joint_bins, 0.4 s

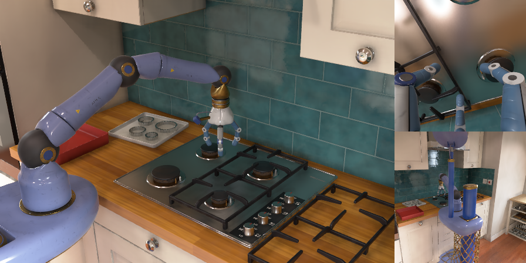R joints 4 57 -28 56 24 72 -64, 645 -179 78, 0 -1 -100, 81 59 -1, 84, tips 0 -50 147, 44 25 146, -43 25 146. Torso joints 595. Base. Camera -596 -1206 882, 67 61 -42, 66 -75 -3

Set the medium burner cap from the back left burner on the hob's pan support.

112 147 130 88 130 148 178 151 128 128 128 128 128 128 128 128 128 128 128 128 128
